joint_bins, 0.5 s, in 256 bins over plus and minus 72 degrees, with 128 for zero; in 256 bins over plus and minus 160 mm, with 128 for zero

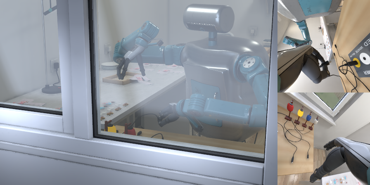R joints 98 50 -45 141 79 -115 78, 420 -202 259, 0 0 -100, 100 0 0, 96, tips 15 -12 123, 21 106 124, 4 106 125. L joints 62 59 -54 117 119 -42 -109, 497 106 132, 59 -56 -59, 56 80 -20, 1, tips 18 -34 106, 19 -56 108, 7 -45 66. Torso joints 180. Camera 1492 1546 703, -52 -82 -25, -84 54 -1

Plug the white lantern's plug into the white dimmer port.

128 128 128 128 128 128 128 255 128 128 128 128 128 128 128 128 128 128 130 129 125 135 125 115 0 128 128 128 128 128 128 128 128 128 128
